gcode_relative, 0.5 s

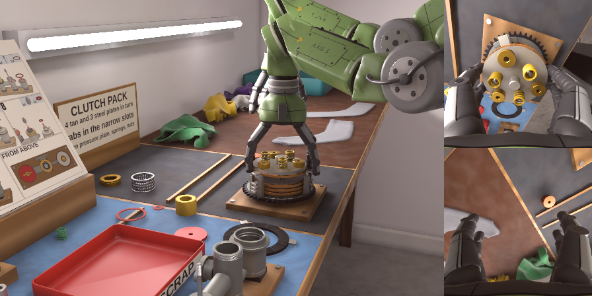R 416 -336 141, 0 0 -100, 63 78 0, 126, tips 18 -74 147, 18 74 146, -18 74 146, -18 -74 147. L 367 -58 79, 0 0 -100, -99 -11 0, 102, tips 18 55 148, 18 -63 148, -18 -64 147, -18 68 148. Base. Camera 247 833 391, 25 -92 -29, -96 -26 -1

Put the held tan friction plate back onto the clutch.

T2 G91 G1 X-0.3 Y-0.3 Z-10.8 A0.0 B0.0 C0.0 S87.3
T2 M100 (thumb) 0.8 1.5 0.0
T2 M100 (index) -1.0 -2.6 0.0
T2 M100 (middle) -1.0 -1.7 -0.1
T2 M100 (ring) -1.0 3.0 0.0
